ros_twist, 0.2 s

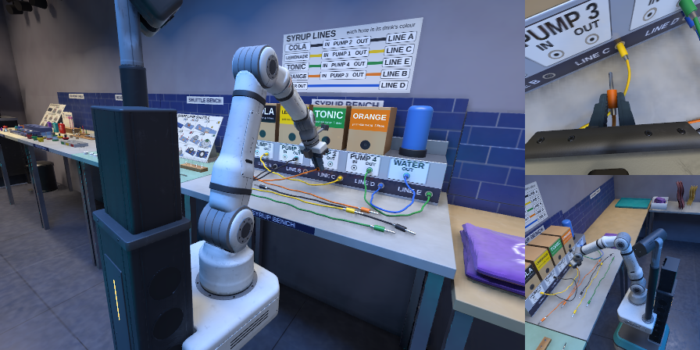R 620 59 101, 49 -10 -87, -19 -98 1, 14. Base. Camera -331 -458 348, 72 64 -27, 67 -74 4

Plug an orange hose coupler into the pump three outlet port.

twist: {linear: {x: 0.100, y: -0.007, z: 0.032}, angular: {x: -0.01, y: -0.03, z: 0.68}}
gripper: {position: 0.001}
cmd_vel: {linear: {x: 0.000, y: 0.000}, angular: {z: 0.00}}
